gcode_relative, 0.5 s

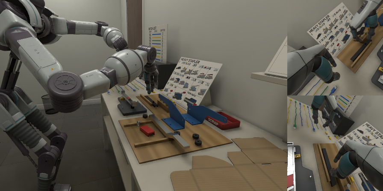R 727 -111 95, 0 0 -100, 55 83 0, 13, tips 21 34 154, 23 80 155, 9 55 93. L 668 108 135, 0 1 -100, -99 17 0, 13, tips 22 -35 154, 23 -81 155, 9 -54 93. Camera 534 -1143 385, 14 95 -30, 99 -14 0

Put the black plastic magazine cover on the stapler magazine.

T1 G91 G1 X6.0 Y-4.1 Z-11.9 A-0.2 B-0.4 C17.4 S8.6
T1 M100 (thumb) 0.1 8.6 -0.1
T1 M100 (index) 0.5 -6.9 -0.2
T1 M100 (middle) 0.9 0.0 -0.8
T2 G91 G1 X0.0 Y0.1 Z0.0 A0.0 B0.0 C0.0 S13.1
